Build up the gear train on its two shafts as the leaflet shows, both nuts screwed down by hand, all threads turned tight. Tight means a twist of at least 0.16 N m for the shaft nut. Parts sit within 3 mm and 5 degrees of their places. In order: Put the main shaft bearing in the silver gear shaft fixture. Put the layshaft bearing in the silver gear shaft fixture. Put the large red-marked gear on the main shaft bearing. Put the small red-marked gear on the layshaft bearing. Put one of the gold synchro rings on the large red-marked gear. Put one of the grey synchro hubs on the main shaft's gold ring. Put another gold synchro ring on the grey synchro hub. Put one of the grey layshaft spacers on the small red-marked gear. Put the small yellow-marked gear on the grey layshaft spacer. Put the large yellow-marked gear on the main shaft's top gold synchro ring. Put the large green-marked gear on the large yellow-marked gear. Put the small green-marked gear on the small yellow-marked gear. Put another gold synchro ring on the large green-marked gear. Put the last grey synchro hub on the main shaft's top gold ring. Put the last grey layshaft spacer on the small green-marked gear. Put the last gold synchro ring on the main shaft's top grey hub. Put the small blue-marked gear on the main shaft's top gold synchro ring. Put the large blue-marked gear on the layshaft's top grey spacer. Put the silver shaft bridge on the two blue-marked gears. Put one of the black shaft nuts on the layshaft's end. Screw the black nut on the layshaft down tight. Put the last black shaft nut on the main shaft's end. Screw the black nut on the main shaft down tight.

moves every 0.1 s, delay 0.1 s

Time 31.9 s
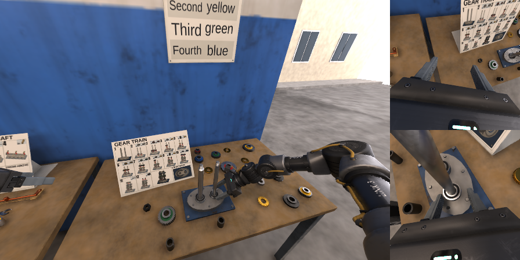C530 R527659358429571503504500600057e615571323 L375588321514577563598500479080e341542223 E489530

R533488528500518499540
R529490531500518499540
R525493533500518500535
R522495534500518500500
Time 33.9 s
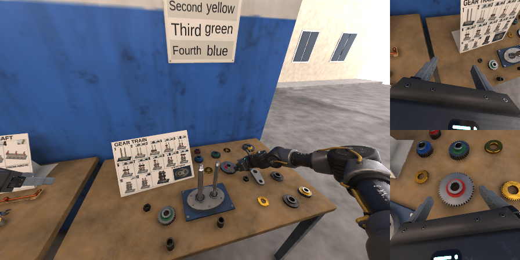C530 R560658405454572552575500566110e617573321 L375588321514577563598500479080e341542223 E489530

R493516508
R491513510
R491511510
R492506510
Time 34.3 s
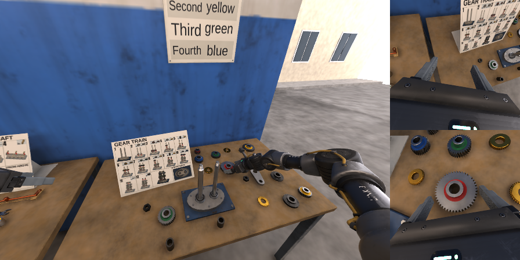C530 R557665408454572552575500566110e612578324 L375588321514577563598500479080e341542223 E489530

R493504508
R497503505
R498504502
R500504502
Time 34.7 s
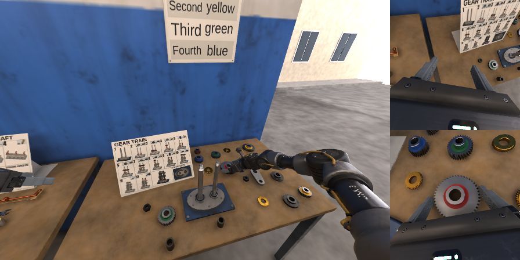C530 R554667411454572552575500566110e607581326 L375588321514577563598500479080e341542223 E489530

R500503501
hold
hold
R500500500500500500473
hold
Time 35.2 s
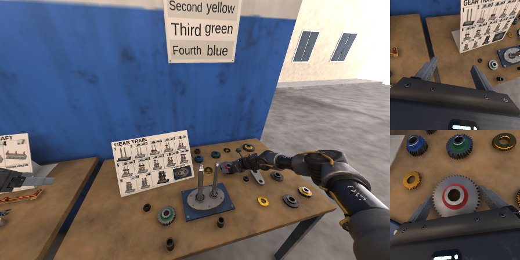C530 R554668411454572552575500566110e606582326 L375588321514577563598500479080e341542223 E489530

hold
hold
hold
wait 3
R500496499
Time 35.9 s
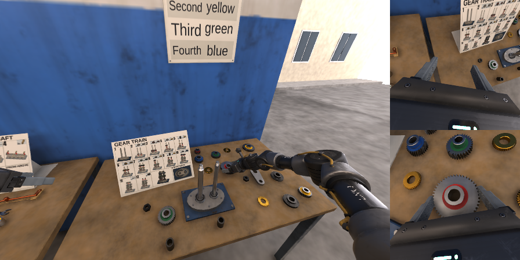C530 R554668411454572552575500566102e606582326 L375588321514577563598500479080e341542223 E489530

R499492498
R497485497
R494476496
R493470494
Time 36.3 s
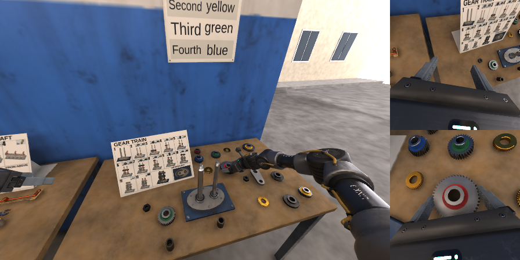C530 R553665410454572552575500566102e607580325 L375588321514577562598500479080e341542222 E489530

R491465491
R490461491
R488458492
R486457493e507474498
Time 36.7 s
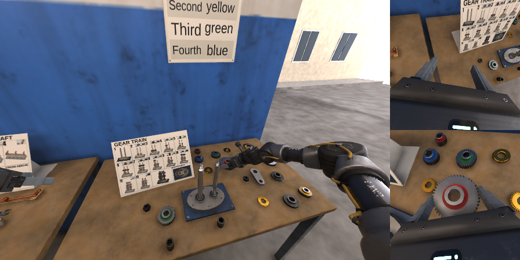C530 R550652407454572552575500566102e612572324 L375588321514577563598500479080e341542222 E489530

R485457493e504473500
R484457492
R483457490
R482456491501503500500
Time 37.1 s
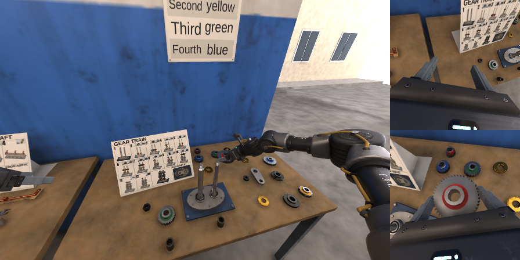C530 R544635404454572552575500566102e614561324 L375587321514577563598500479080e341542222 E489530

R481457491500505500500
R479458490500508501500
R478459488501511501500
R478462485501513501500
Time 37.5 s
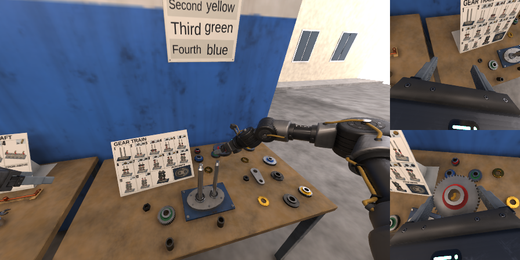C530 R536619400460573556581500559102e612552324 L375587321514577563598500479080e341542222 E489530

R478463483501514501500
R477466480500514500500
R476468478500515500500e468469510
R476472475501515500500e461468510
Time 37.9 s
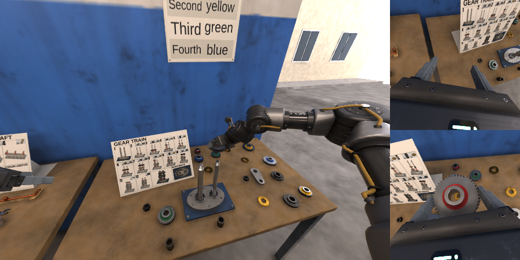C530 R527606393472573563591500541102e605542327 L375587321514577563598500479080e341542222 E489530

R475474472501516500500e455467509
R476479469501516500500e448465506
R477481466501516500500e441457500
R480486464501515500500e437452492
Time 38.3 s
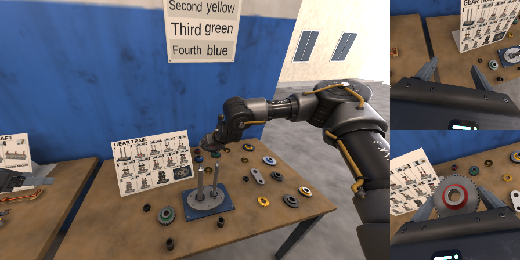C530 R517598381487572568598500519102e587530331 L375588321514577563598500479080e341542222 E489530

R482490463501514500500e436453485
R486494465501513500500e437458480
R488496469501512500500e442464477
R491497473501510499500e449472476
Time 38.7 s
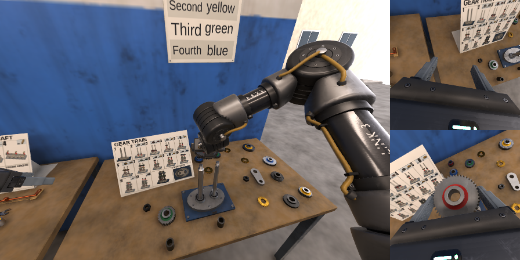C530 R510595367500572569600500500102e562512326 L375588321514577563598500479080e341542222 E489530

R492499475500508499500e456479477
R492499478500506500500e465486481
R493500481501505500500e469489483
R495501484501504500500e473492485
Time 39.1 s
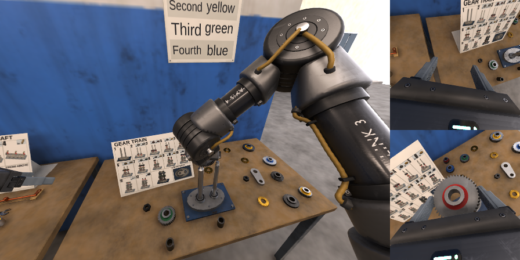C530 R507596357508572569599500489102e543502318 L375588321514577563598500479080e341542222 E489530

R497501488501503500500e479494487
R499499493500502500500e488497491
Re496498496
hold
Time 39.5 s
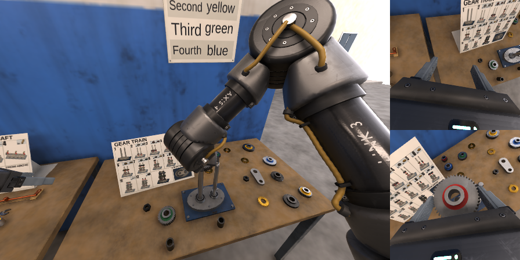C530 R505597353511572568599500485102e535500313 L375588321514577563598500479080e341542222 E489530

R500497499501500500500
hold
hold
hold
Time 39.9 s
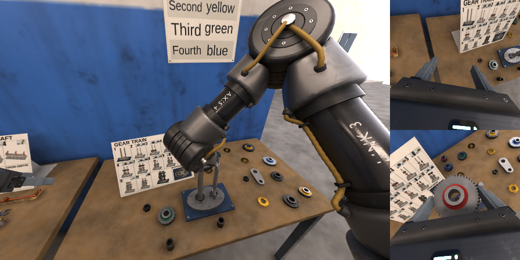C530 R505598353511572568599500485102e535500313 L375588321514577563598500479080e341542222 E489530

hold
R500496498
R500496497
hold
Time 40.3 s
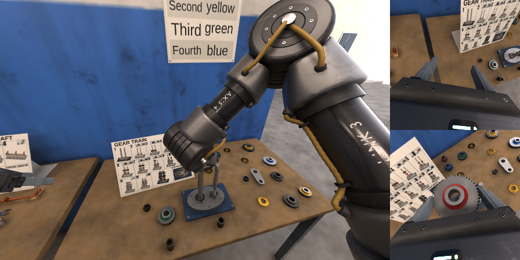C530 R505597353511572568599500485102e535500313 L375588321514577563598500479080e341542222 E489530

hold
hold
hold
R500499499
R499502498
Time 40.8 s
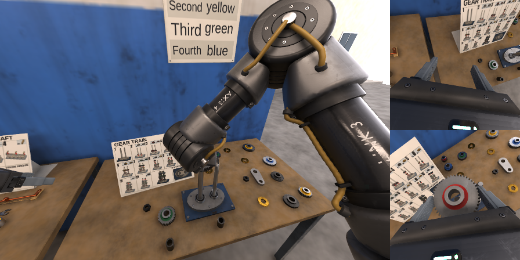C530 R505597353511572568599500485102e535500313 L375588321514577563598500479080e341542222 E489530

R499504498
R500505498
R501507498
R501508498
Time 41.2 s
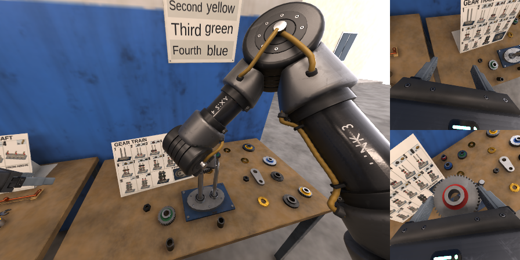C530 R505600353511572568599500485102e533502314 L375588321514577563598500479080e341542222 E489530

R500509499
R500509499
R500511498
R500512498
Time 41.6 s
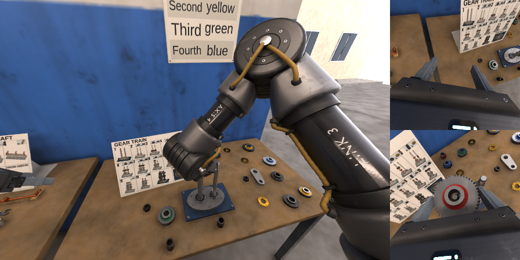C530 R505606353511572568599500485102e531506316 L375588321514577563598500479080e341542222 E489530

R500518498
R500526499e486522508
R501533500e483528509
R501535500e484531510
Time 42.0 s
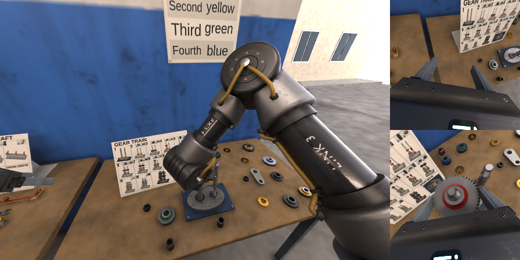C530 R505616353510572568599500485102e527513319 L375588321514577563598500479080e341542223 E489530

R501537499e484534510
R501538499e485535509
R501537499e489538510
R501535498e496542513
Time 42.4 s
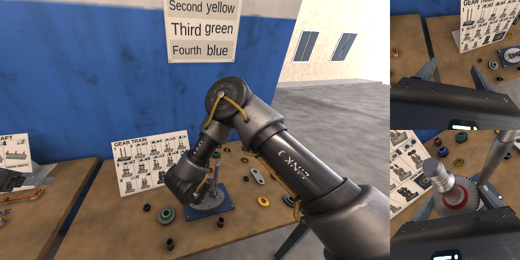C530 R505632353510572568599500485102e520527324 L375588321514577563598500479080e341542222 E489530

R501534498e496541510
R501531498e494534505
R500527498e495528503
R500522499e495523501
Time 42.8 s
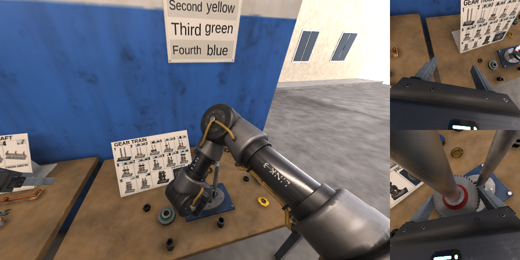C530 R505647353511572569599500485102e519544328 L375588321514577563598500479080e341542222 E489530

R500518499
R500513499e502517503
R500510499e507517505
R501506499e506513504
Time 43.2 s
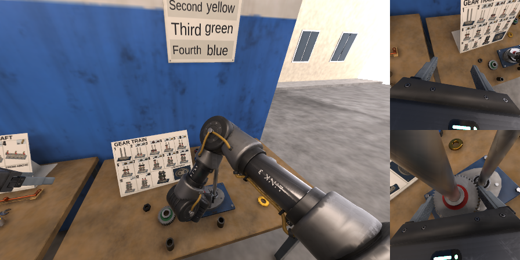C530 R505656353511572568599500485102e518553329 L375588321514577563598500479080e341542222 E489530

R500502498
hold
hold
R500498499500500500500
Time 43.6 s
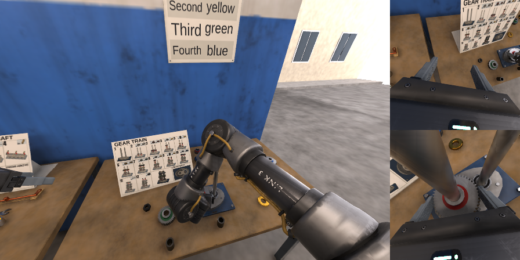C530 R505656353511571569599500485102e520556330 L375588321514577563598500479080e341542223 E489530

hold
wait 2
R500497499
hold
hold
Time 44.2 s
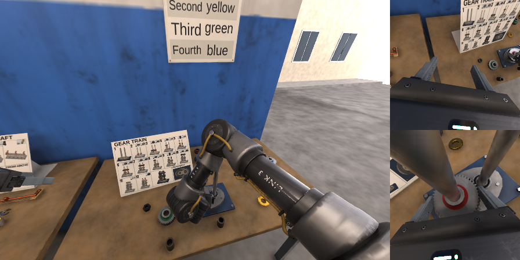C530 R505656353511572569599500485102e519556330 L375588321514577563598500479080e341542222 E489530

R500497499501500500500
R500497499501500500514
R500500500
hold
hold
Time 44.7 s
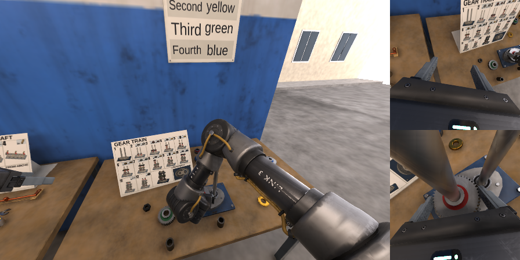C530 R505656353511571570599500485110e519556330 L375588321514577563598500479080e341542223 E489530

R500500499
R499496492499499500500
R498490481499498500500
R496478472499496500500e480476487
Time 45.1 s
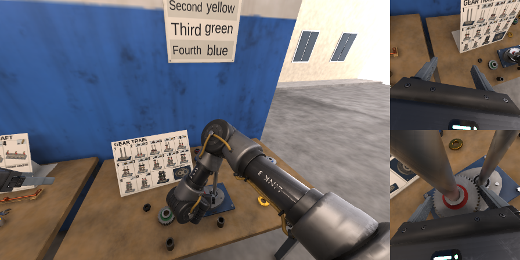C530 R505655352510571569599500485110e519556330 L375588321514577563598500479080e341542222 E489530

R496465468500494500460e472460479
R498453474500492500460e483452480
R500447483500491500460e495442481
R502446494500490500460e509437483
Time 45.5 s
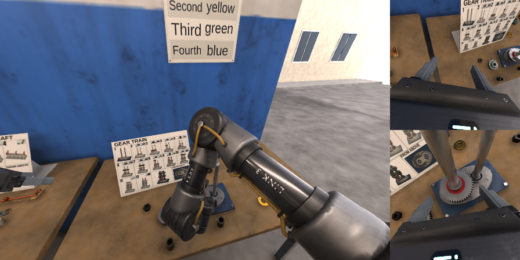C530 R504642341504572570600500494106e511542323 L375588321514577563598500479080e341542223 E489530

R503446501500490499460e526439489
R504446507500489499500e547444498
R503448512500489500500e563451504
R504450520500488501500e578460507
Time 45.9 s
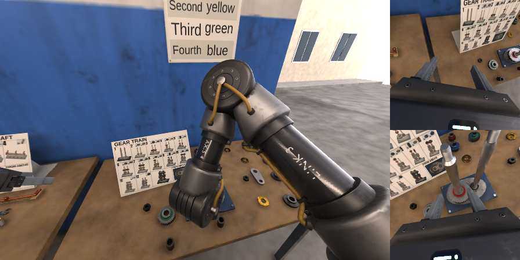C530 R505619340494572570600499509052e521517319 L375588321514577563598500479080e341542223 E489530

R505453528500488501500e592474510
R505459537500488500500e599494513
R504467545500488500500e592510512
R503481550500487500500e577524511
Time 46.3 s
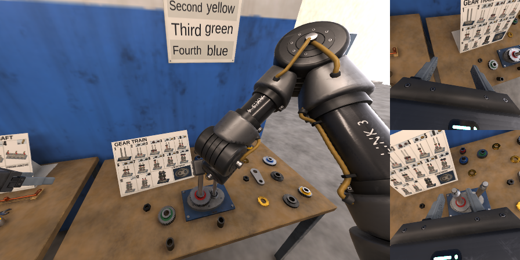C530 R506599351482572568597500526052e556506323 L375588321514577563598500479080e341542223 E489530

R503496555500487500500e564534512
R502512554501487501500e548542514
R501524549501487501500
R501533543501488500500
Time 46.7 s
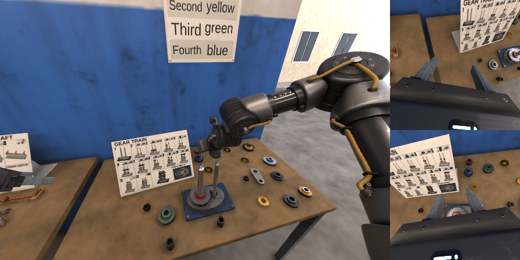C530 R507596372470572563590500543052e583518327 L375588321514577563598500479080e341542223 E489530

R500540538501488500500
R500544534501488501500
R501547532500488501500e506541509
R502551530500488500500e499540509
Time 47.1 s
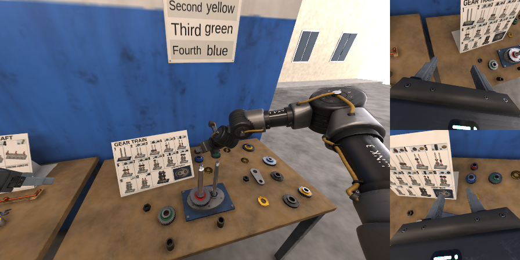C530 R507611389460571558582500557052e591537332 L375588321514577563598500479080e341542223 E489530

R501552527501488500500e496540508
R502553523501489501500e494540507
R503552520500490501500
R503551517500491500500
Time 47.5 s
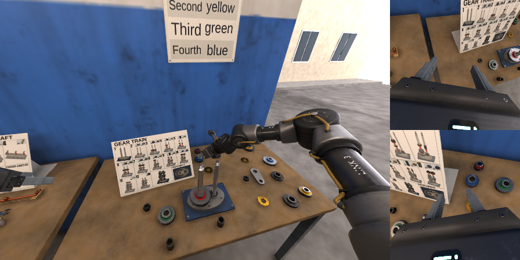C530 R509632401451571551571500570052e589552336 L375588321514577563598500479080e341542223 E489530

R503549516500492500500
R503542512500495500500
R502533508500497500500
R500520503
